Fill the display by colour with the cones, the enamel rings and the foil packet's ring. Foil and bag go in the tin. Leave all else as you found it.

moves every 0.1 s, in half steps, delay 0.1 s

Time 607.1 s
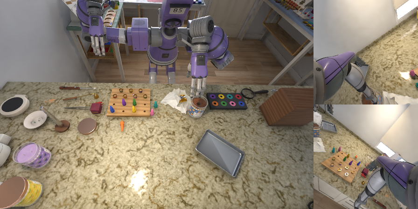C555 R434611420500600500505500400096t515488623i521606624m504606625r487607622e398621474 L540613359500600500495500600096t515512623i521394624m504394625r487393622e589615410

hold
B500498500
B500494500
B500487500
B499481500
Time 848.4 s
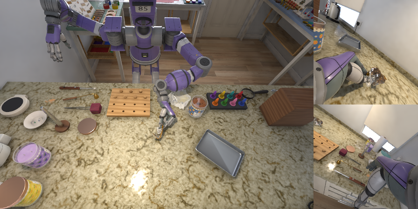C555 R376624423500600499493499400096t515488623i521606624m504606625r487607622e363615509 L512666333460547422411499545000t513462625i517449626m506455563r490457555e572638419

L504498498516506492500e504506503
L504496495521508489500
L504496495522510486500
L502496495524510485500
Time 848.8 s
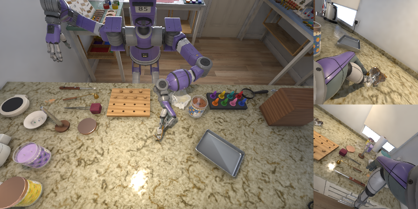C555 R376624423500600499493499400096t515488623i521606624m504606625r487607622e363615508 L513666333460556428413500548000t513462625i517449626m506455563r490457555e573638419

L503496494527510483500
L503492494527512483500
L505490493528512480500
L503492494530512480500
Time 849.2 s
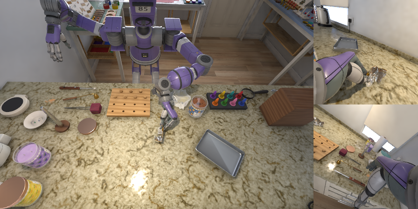C555 R376624423500600499493499400096t515488623i521606624m504606625r487607622e363615508 L514666332462573443417500555000t513461625i517449626m506455563r490457555e571632418

L502492495530512480500
L503492494529514478500
L503492494528514476500
L503490494528512476500
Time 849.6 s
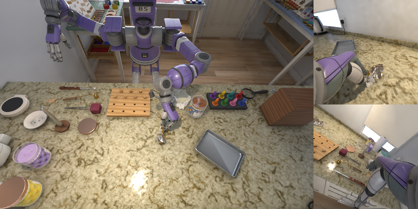C555 R376624423500600499493499400096t515488623i521606624m504606625r487607622e363615508 L515665332471588464422500563000t513461625i517449626m506455563r490457555e566626415

L502486495527512474500
L501486493527512474500e451468485
L500486491525512475500
L501486493522512477500
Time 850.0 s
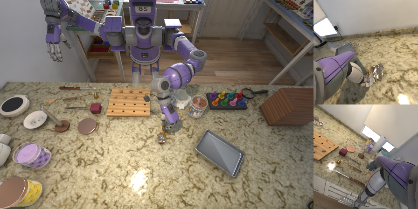C555 R376624423500600499493499400096t515488623i521606624m504606625r487607622e363615508 L516663331485598485428500570000t513461625i517449626m506455563r490457555e557620411

L502486495521512475500
L502488495519510476500
L499490494518508479500
L497492495515508481500
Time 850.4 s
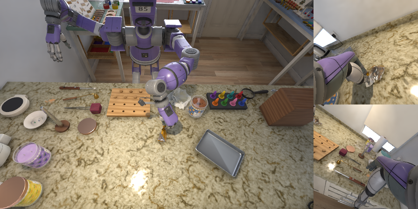C555 R376624423500600499493499400096t515488623i521606624m504606625r487607622e363615508 L517660330502600502434500576000t513461625i517449626m506455563r490457555e546617409

L500494496511508483500
L501496497508504489500
hold
hold
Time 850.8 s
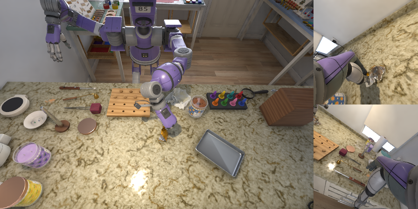C555 R376624423500600499493499400096t515488623i521606624m504606625r487607622e363615508 L517658330514598511438500579000t513461625i517449626m506455563r490457555e537616408

hold
hold
hold
hold
hold
